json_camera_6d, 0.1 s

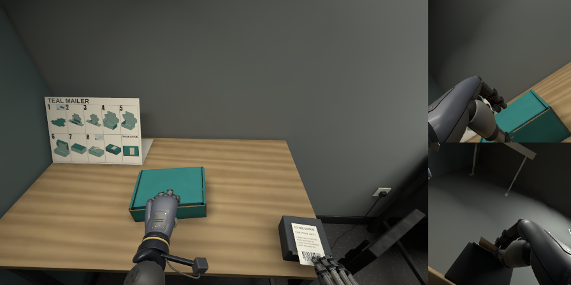R 276 324 522, -20 -59 78, -7 -79 -61, 0, tips 16 43 124, 21 53 125, 5 51 125, -13 49 122, -28 50 110. L -112 175 564, 1 9 100, -1 100 -9, 46, tips 8 10 123, 21 -51 126, 5 -51 125, -13 -49 121, -29 -48 109. Base. Camera 1520, 0 -77 -64
{"right": {"position": [0.276, 0.324, 0.522], "rotation": [-0.977, 0.174, -0.120, -0.066, -0.789, -0.611], "gripper": 0.000, "thumb": [0.016, 0.043, 0.124], "index": [0.021, 0.053, 0.125], "middle": [0.005, 0.051, 0.125], "ring": [-0.013, 0.049, 0.122], "little": [-0.028, 0.050, 0.110]}, "left": {"position": [-0.112, 0.175, 0.564], "rotation": [1.000, 0.008, -0.006, -0.008, 0.996, -0.087], "gripper": 0.046, "thumb": [0.008, 0.010, 0.123], "index": [0.021, -0.051, 0.126], "middle": [0.005, -0.051, 0.125], "ring": [-0.013, -0.049, 0.121], "little": [-0.029, -0.048, 0.109]}, "base": [0.000, 0.000, 0.000]}

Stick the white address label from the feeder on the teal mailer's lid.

{"right": {"position": [0.275, 0.322, 0.519], "rotation": [-0.977, 0.171, -0.126, -0.060, -0.791, -0.609], "gripper": 0.001, "thumb": [0.020, 0.082, 0.099], "index": [0.019, 0.030, 0.113], "middle": [0.005, 0.039, 0.118], "ring": [-0.011, 0.042, 0.118], "little": [-0.028, 0.050, 0.110]}, "left": {"position": [-0.113, 0.173, 0.564], "rotation": [1.000, 0.016, -0.016, -0.018, 0.995, -0.096], "gripper": 0.043, "thumb": [0.015, -0.017, 0.124], "index": [0.021, -0.074, 0.126], "middle": [0.004, -0.075, 0.126], "ring": [-0.013, -0.077, 0.123], "little": [-0.028, -0.078, 0.110]}, "base": [0.000, 0.000, 0.000]}
